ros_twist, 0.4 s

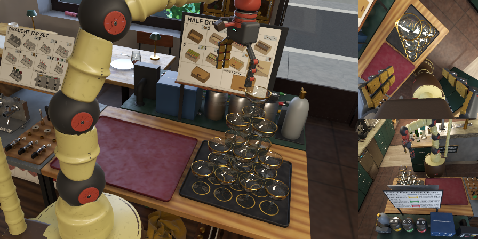R 391 -361 541, 0 0 -100, -80 -60 0, 132. Camera -522 -349 944, 83 14 -54, 21 -98 7

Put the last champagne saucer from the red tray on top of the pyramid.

twist: {linear: {x: -0.002, y: 0.003, z: 0.003}, angular: {x: 0.00, y: 0.00, z: 0.00}}
gripper: {position: 0.132}
